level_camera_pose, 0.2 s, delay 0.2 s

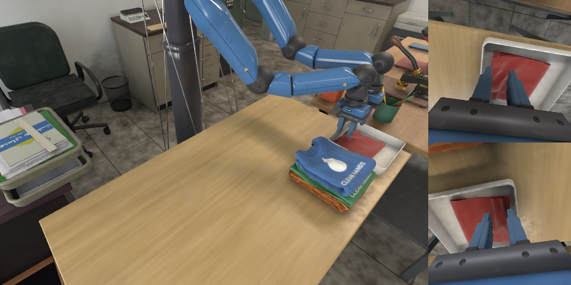R 493 578 717, 11 99 0, -66 7 75, 28. L 573 576 787, 0 99 -10, 66 -8 -74, 28. Base. Camera 650, 0 66 75, 100 0 0
R623644429511599500434507575028 L643644447500599490566492426028 B500500500

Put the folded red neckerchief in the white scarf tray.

R622639430512599497435510575032 L643639448502599488566490426032
